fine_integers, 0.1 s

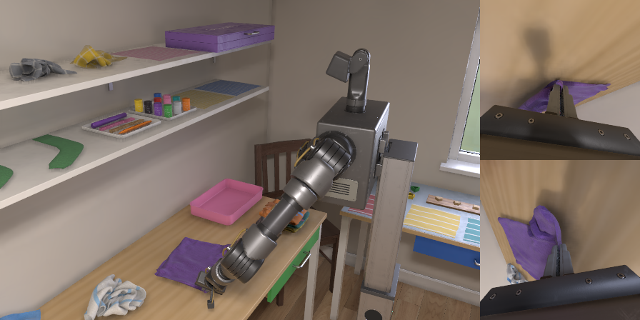R 434 -124 57, 54 21 -82, -76 -30 -58, 3. L 504 217 34, 49 -46 -74, 87 31 38, 4. Base. Camera -166 1439 1152, 37 -85 -38, -91 -41 2
43376,-12407,5747,-21418,14665,-4703,298,50385,21665,3388,15163,18720,-633,361,0,0,0

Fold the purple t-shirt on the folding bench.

41925,-11870,3981,-21944,15041,-4205,427,49822,22287,2989,15279,18877,-642,1861,-1,-1,0
